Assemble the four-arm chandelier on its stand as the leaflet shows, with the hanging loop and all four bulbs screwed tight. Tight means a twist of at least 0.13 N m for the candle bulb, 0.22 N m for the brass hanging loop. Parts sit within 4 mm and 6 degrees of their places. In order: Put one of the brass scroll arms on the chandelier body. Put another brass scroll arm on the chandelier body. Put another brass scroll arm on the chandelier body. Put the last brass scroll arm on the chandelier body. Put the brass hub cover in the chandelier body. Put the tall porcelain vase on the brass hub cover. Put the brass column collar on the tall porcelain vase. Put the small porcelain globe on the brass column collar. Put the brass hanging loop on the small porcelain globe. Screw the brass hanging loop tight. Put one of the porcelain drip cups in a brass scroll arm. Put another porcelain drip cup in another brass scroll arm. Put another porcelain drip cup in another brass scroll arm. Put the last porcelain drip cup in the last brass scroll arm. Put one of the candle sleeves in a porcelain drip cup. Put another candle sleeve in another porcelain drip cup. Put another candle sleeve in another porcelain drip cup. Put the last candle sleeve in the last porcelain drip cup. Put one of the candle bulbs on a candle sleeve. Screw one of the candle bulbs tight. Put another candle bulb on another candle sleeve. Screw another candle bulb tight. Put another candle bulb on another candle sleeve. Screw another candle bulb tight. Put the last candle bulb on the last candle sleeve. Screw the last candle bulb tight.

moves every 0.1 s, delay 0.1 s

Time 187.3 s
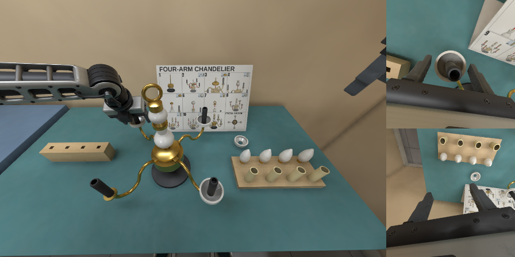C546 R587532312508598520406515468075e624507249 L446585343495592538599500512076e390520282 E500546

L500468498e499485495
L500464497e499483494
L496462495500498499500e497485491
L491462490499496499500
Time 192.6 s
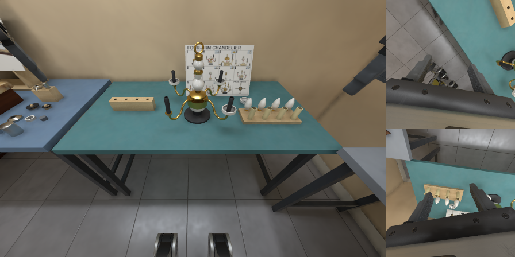C546 R587532312509598520406515468075e625506246 L410532311491598520576493564076e375513256 E500546

B493499573
B494499568
B494500563
B495500557
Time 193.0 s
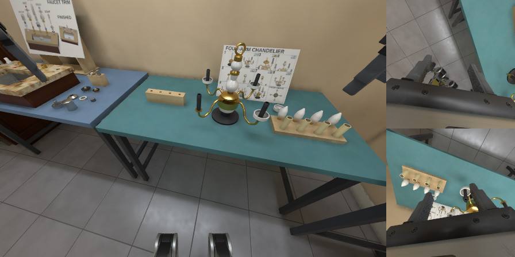C546 R587532312509598520406515468075e625506246 L410532311491597521576493564076e375513255 E500546

B495500550
R501500500 L501500501 B496500542
B497500533
B498500525
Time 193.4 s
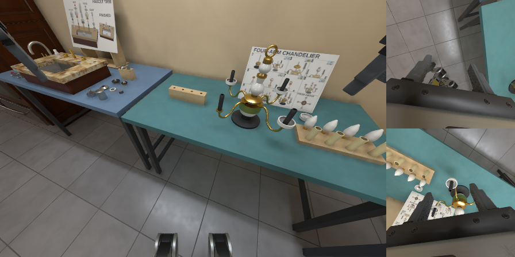C546 R587532312509598520406515468075e624506248 L411532311491597521576493564076e375513253 E500546

R501500500 B499500516
R501500499 L501500501500501500500
B505500496
B515500486
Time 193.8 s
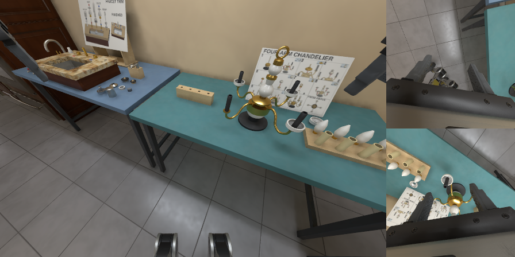C546 R587532312509598520406515468075e624506249 L411532312492597521577493564076e374513251 E500546

B528499476
R501501502 Le500497498 B539499466
L501501502 B548498458
R501501500 L501500501 B555497451
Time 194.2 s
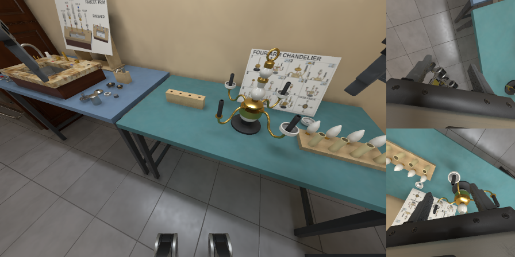C546 R588532311508598520406515468075e624507248 L411532312492597521577493564076e374512247 E500546

B560497447
B563497445
B563497444
B561497446
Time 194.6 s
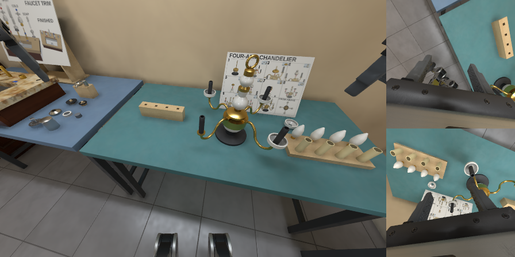C546 R588532311508598520406515468075e624507248 L411532312492598521577493564076e374512245 E500546

B557497450
B550498455
B541498463
B531499472
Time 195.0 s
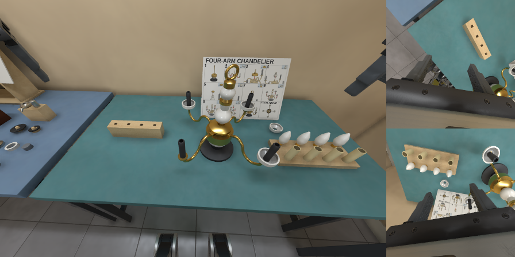C546 R588532311508598520406514468075e624507248 L411532312491598520577494564076e374512247 E500546

B520500482
R499499500 L499500498 B508500492
hold
hold
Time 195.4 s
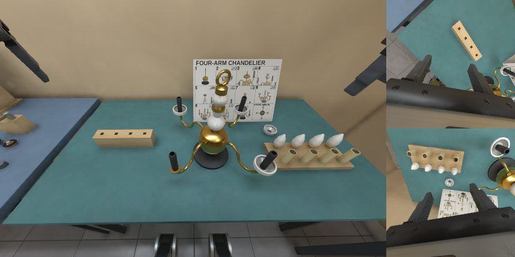C546 R587532312508598520406514468075e624507249 L411533311491598520577494564076e374512251 E500546

hold
L500500501
hold
hold
R501508505499502501519
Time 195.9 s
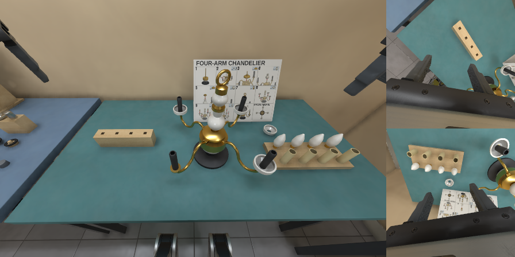C546 R587532312508598520406515468075e624507249 L411532311492597521577493564076e374512251 E500546

R501518512499503501500
R502530520498505502500
R503538525498507503500
R504542528498508503500
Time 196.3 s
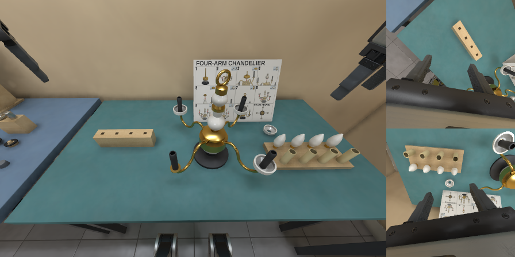C546 R588540317507598517405512472075e624508251 L411532311492597521577493564076e374512251 E500546

R504543529498508502500
R503544529497508502500
R503545529497508503500
R504545529498509503500
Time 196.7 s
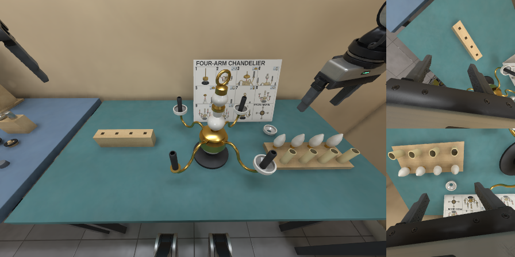C546 R589559329506599512402508484094e622509260 L411532311491597521577493564076e374512251 E500546

R504544529498509502500
R503544530498508502500
R503544530498508502500
R503544530498509502500
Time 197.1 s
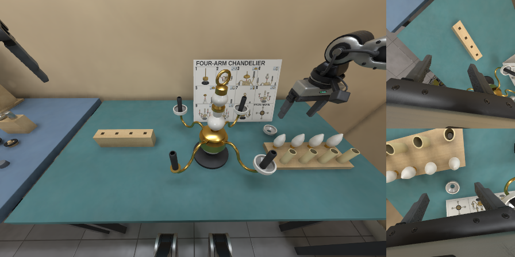C546 R591579342503600507400503496094e616513272 L411532311491597521577493564076e374512251 E500546

R503544529498508502500
R503541527498507502500
R502536524498507501500
R501526519498505501500
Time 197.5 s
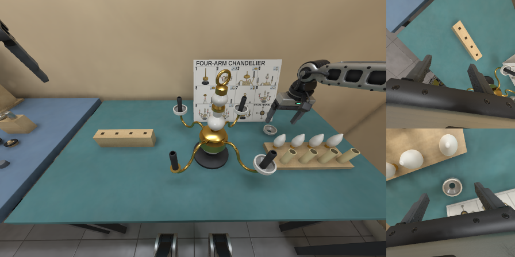C546 R593598354501600502400501509094e607521286 L411532311491597521577493564076e374512251 E500546

R501516512499503501500
R501508506500502500500
hold
hold
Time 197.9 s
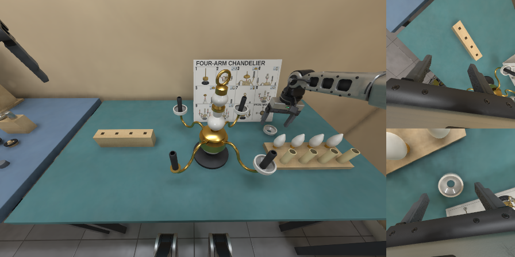C546 R593606360500600499401500514094e600528292 L411532311491597521577493564076e374512251 E500546

hold
R500506500501500500482
R500514500
R500520500
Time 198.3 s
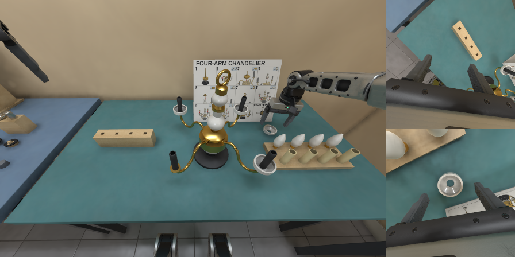C546 R593607360500600500401500515090e600528292 L411532311492597521577493564076e374512251 E500546

R500521500
R500518500
R500512500
R500506500
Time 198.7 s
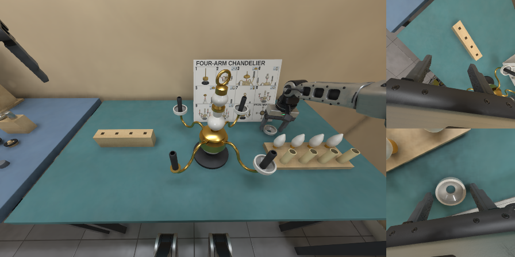C546 R593616360500600500401500515076e599533293 L411532311492597521577493564076e374512251 E500546

hold
hold
R500500500500500500460
R500500500500500500460
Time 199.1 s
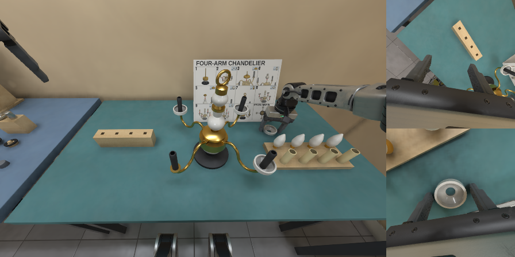C546 R593617360500600500401500515076e598534293 L411532311492597521577493564076e374512251 E500546

R500501500500500500460
R500500500500500500490
R500500500500500500490
R500500500500500500490
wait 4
R500490499
R499477497500499500500
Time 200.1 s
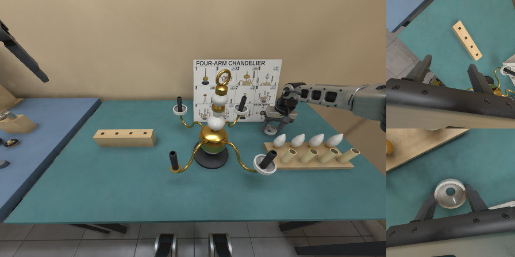C546 R593617360500600500401500514058e598534293 L411532311492597521577493564076e374512251 E500546

R496463491500498500500e513473490
R493455482500496500500
R490452474500494500500
R488454469499494500500
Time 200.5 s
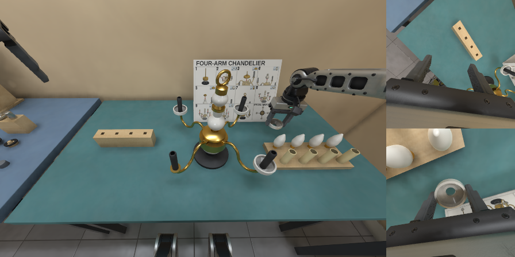C546 R591600354500600501400500510058e604524288 L411532311492598521577493564076e374512251 E500546

R487455467499493500500
R487455466499493500500
R486455466499493501500
R485456466499492500500
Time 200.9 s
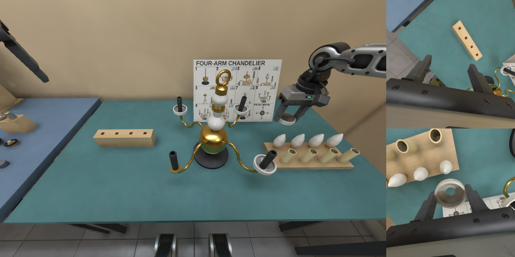C546 R585580340500600501400500499058e614514276 L411532311492598521577493564076e374512251 E500546

R482458466499491500500e508486479
R479460465499491500500
R475464463499490500500
R470468463499489500500
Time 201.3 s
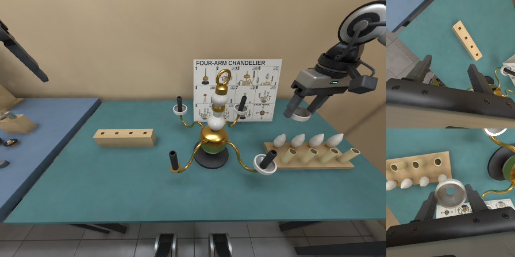C546 R577562324500600502401500486058e618508266 L411532311492598520577493564076e374512251 E500546

R465474463499488500500
R461481464499487500500
R456489466499486500500e490483506
R452495468498486500500e485480513
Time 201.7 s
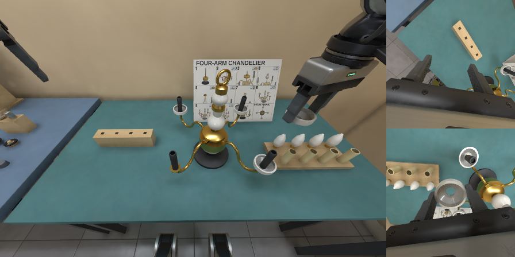C546 R561552308500600501405501468058e618504263 L411532311491597521577493564076e374512251 E500546

R449499472499486501500e479479519
R447503476499486501500e472478524
R446505480499486501500e464478528
R444505484499486501500
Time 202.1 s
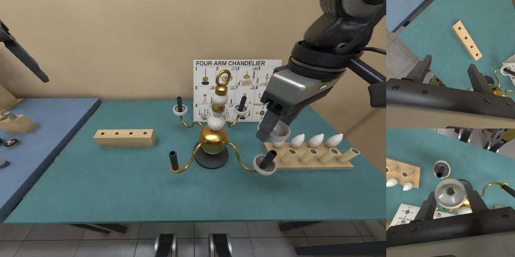C546 R539552297501600501414501448058e609495271 L411532311491597521577493564076e374512251 E500546

R442506488499487501500
R442507492499487501500
R441508495500487501500
R442510497500488501500e443494523
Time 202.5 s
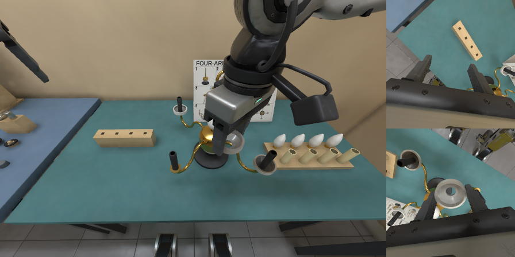C546 R515555292501600500426501432058e588487284 L411532311491597521577493564076e374512251 E500546

R447514498500489501500
R454517499500491501500
R470518500500494501500
R486517500
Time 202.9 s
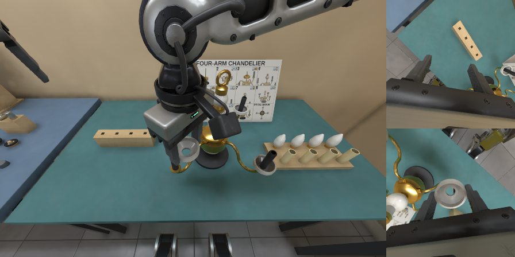C546 R494561291501600500437501422058e565487293 L411533311491597521577493564076e374512251 E500546

R495510500
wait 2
R500500500
hold
R498501502
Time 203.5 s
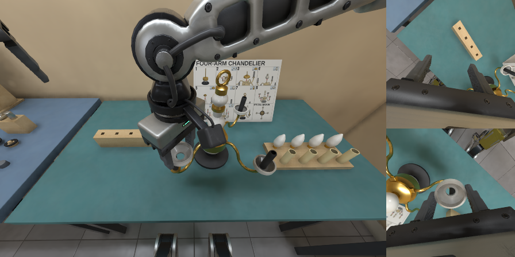C546 R492565291500600500438500421058e561489295 L411533311492597521577493564076e374512251 E500546

R496502503
R496502503
R496501504500500501500
R496501504
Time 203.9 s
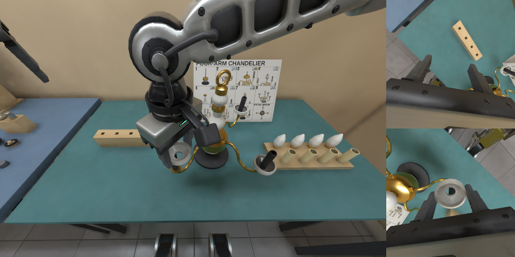C546 R491565293500600500438500421058e560490295 L411533311492597521577493564076e374512251 E500546

R496501503
R495501503
R495501504
R496501504
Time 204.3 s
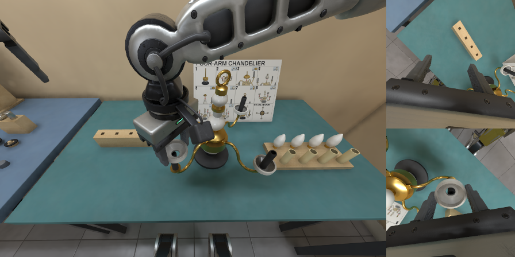C546 R489566294499600500438500421058e558490296 L411533311492597521577493564076e374512251 E500546

R496501503
R496502503
R496502503
R498503502
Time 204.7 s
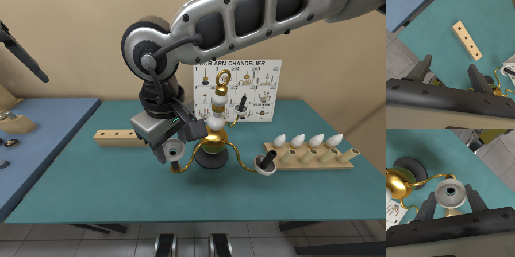C546 R487567296499600500438500421058e557491296 L411533311492597521577493564076e374512251 E500546

R500504501
R500505500
R500505500
R500505500
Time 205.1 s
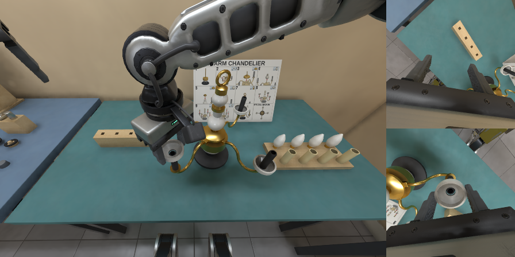C546 R486569296499600500438500421058e556492297 L411533311492597521577493564076e374512251 E500546

R500505500
R500503500
R500501500
hold
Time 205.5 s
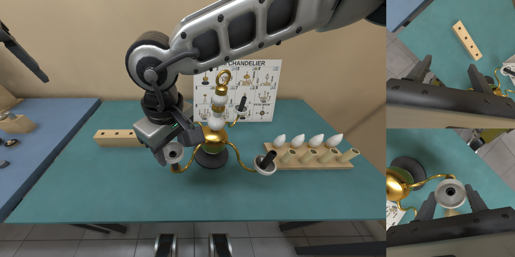C546 R486570296499600500438500421058e555493297 L411533311492597521577493564076e374512251 E500546

hold
R500508500
R500517500
R500523500
R500525500
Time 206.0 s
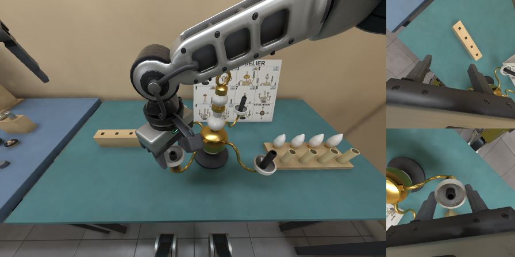C546 R486575296499600500438500421058e555495298 L411533311492597521577493564076e374512251 E500546

R500523500
R500520500e495506503
R500515500e495504501
R499510500500500501518
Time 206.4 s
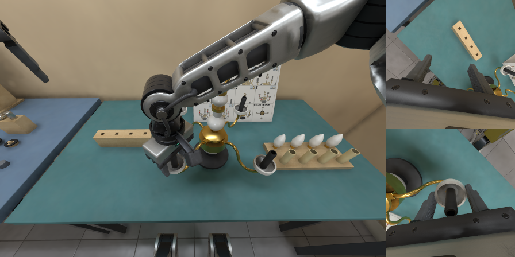C546 R486585296499600500438500421058e552499300 L411533311492597521577493564076e374512251 E500546

R500505500 L500500500
R500501500500500500500
R500500500
hold
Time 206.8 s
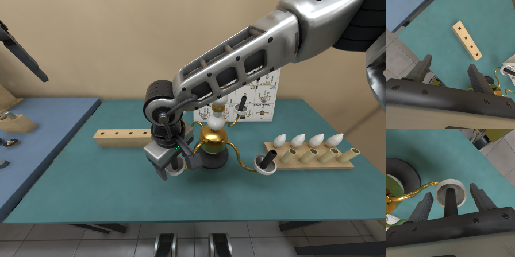C546 R486587296499600500438499421076e551500301 L411532311491597521577493564076e374512251 E500546

hold
R500490500
R500478500
R500469500
R501464500500500500480
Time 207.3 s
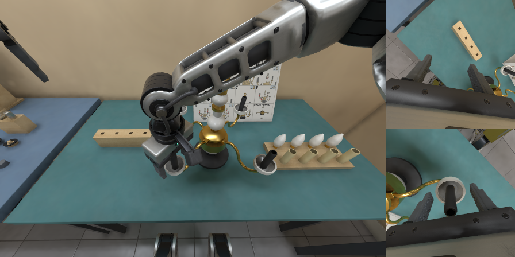C546 R486582296499600500438499421076e553497300 L411532311492597521577493564076e374512251 E500546

R504462501499501500500
R509463502499503500500
R522466504497509501500
R536469506496514501500
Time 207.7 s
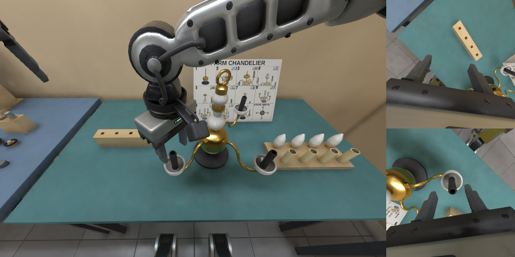C546 R488566297499600500437499423056e559491296 L411532311492597521577493564076e374512251 E500546

R545473509495516501500e548493485
R549477509494517501500e549497482
R551480510493519500500e548501480
R552483510493519499500
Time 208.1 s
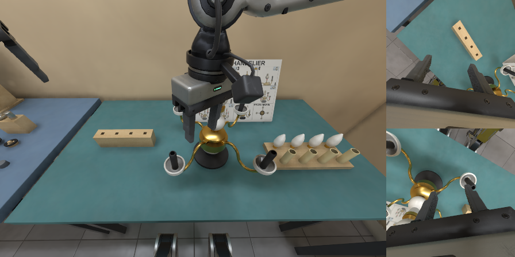C546 R507554300495600493420492440056e579489290 L411532311492597521577493564076e374512251 E500546

R553487510493519499500
R553490510493520499500
R554496511493520498500
R554502511492520498500
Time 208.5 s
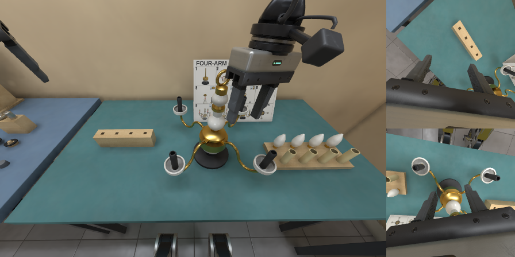C546 R530547304492598485406487467056e599492280 L411532311492597521577493564076e374512251 E500546

R553511511492519498500e527516481
R551520510493518497500e522516484
R548527510493517496500e519519488
R544533509493516497500e515520491
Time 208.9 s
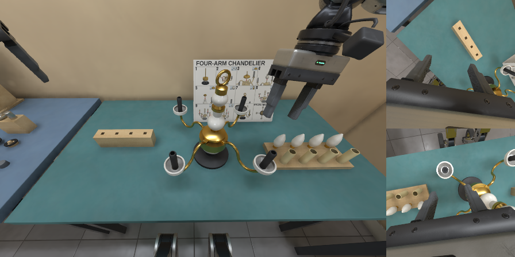C546 R553551309488596476401487497056e611500272 L411532311492597521577493564076e374512251 E500546

R540538508494514497500
R538541508495513497500
R535543507495512497500
R533543506495511497500e506522501
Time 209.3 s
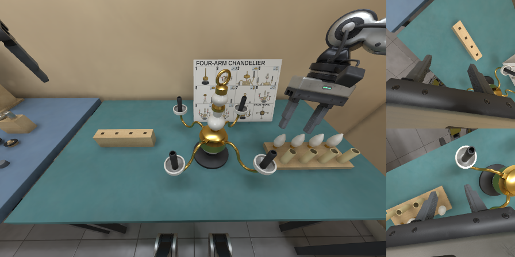C546 R571567313486594469402492521056e617509269 L411532311492597521577493564076e374512251 E500546

R530542506496510497500
R526538506497509497500
R520528504497506497500e501515503
R513518503498504498500e501513502
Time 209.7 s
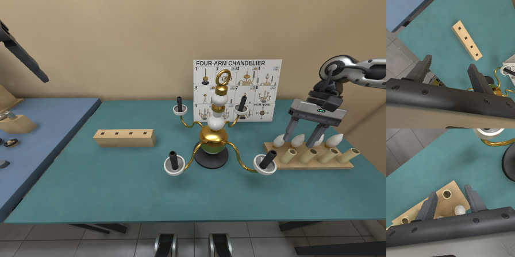C546 R584586315484592465407498536056e619517269 L411532311492597521577493564076e374512251 E500546

R506509501
hold
hold
hold
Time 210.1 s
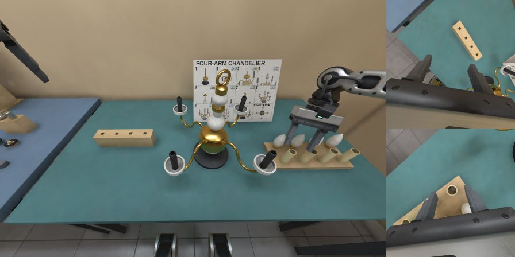C546 R588591316485592464408500539056e619521270 L411532311492597521577493564076e374512251 E500546

hold
R499508499500500500487
R499516498
R498523497
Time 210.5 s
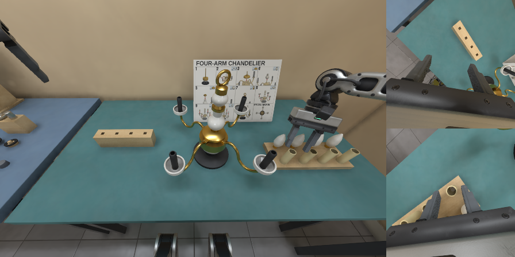C546 R588593316485592464408500539043e619521270 L411532311492597521577493564076e374512251 E500546

R498525497
R499522498501500500500
R499516499
R499508499
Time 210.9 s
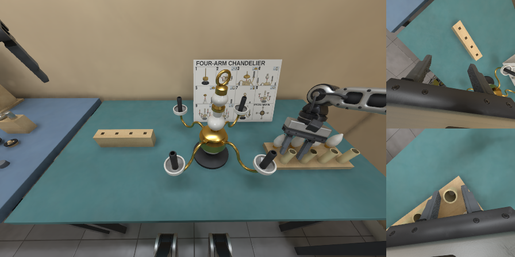C546 R587603314485592464408500539043e619524271 L411532311492597521577493564076e374512251 E500546

hold
hold
R500500500500501500460
R500500500500501500460
R500500500500500500465
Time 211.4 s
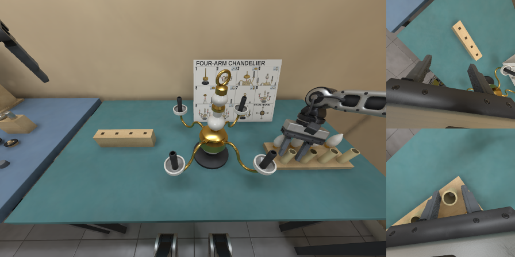C546 R587604314485592465408500540035e619525272 L411532311492597521577493564076e374512251 E500546

hold
hold
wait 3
R500491500
R500480500
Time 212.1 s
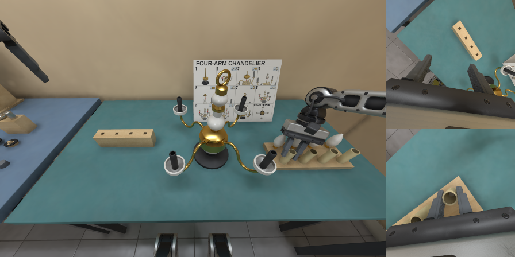C546 R587604314485592464408500540025e619525272 L411532311492597521577493564076e374512251 E500546

R497468501500501500500
R493460503500502500500
R484456507500505501500e497483501
R476454510499509501500
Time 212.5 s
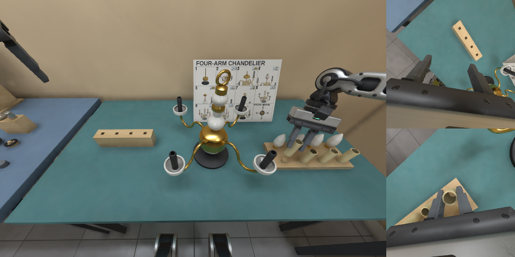C546 R585589316483592466409500542025e620522269 L411532311491597521577493564076e374512251 E500546

R472454512499510500500
R470455513499510500500
R468456514500511500500
R467457515500512500500
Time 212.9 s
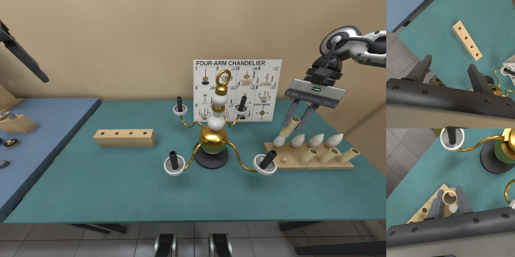C546 R572568321478592468417500556025e616514273 L411532311491597521577493564076e374512251 E500546

R465460516500513500500
R462463517500513500500
R459467518500514501500e476480516
R456472519500516501500e474481516
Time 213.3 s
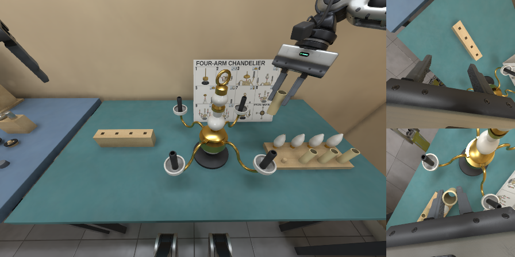C546 R556551328473592473430500571025e608506280 L411532311491597521577493564076e374512251 E500546

R453479521500517500500e472485517
R450487522500517500500e470488518
R449494523500518501500e468491518
R449499523500519501500
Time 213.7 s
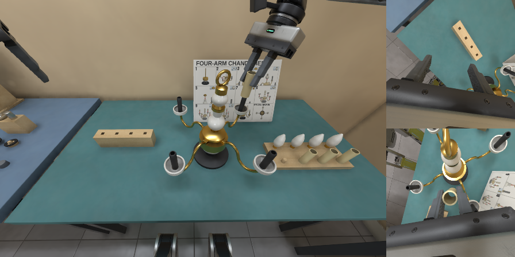C546 R534543337466592480450500587025e595499287 L411532311491597521577493564076e374512251 E500546

R449503523500519500500
R448505523501518500500
R449508523501518500500
R450509524501518500500
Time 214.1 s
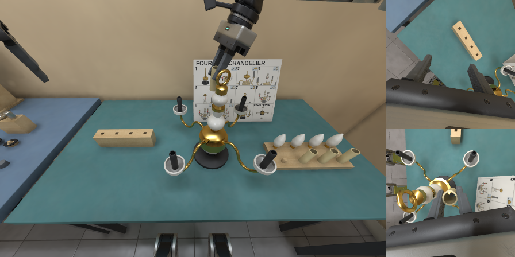C546 R511544347462592490477500597025e579496295 L411532311491597521577493564076e374512251 E500546

R450510524500519501500
R451511523500518501500
R456515520501516500500
R464519517501513500500
